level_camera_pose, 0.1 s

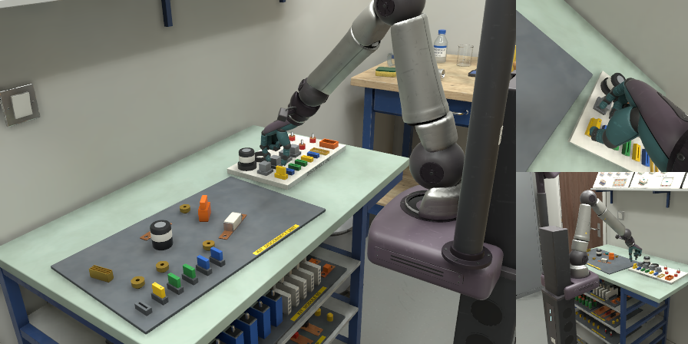R 27 572 1337, 0 100 0, -80 0 59, 22, tips 15 21 124, 15 73 125, 6 43 73, -10 41 64, -21 39 58. Base. Camera 654, -2 41 91, 100 4 0
R507643584500600500420500559022t500500500i500500500m500500500r500500500l500500500 B500500500

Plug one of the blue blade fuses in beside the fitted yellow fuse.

R497639575500600500420500560024t500499500i500501500m500500501r500499501l501499501
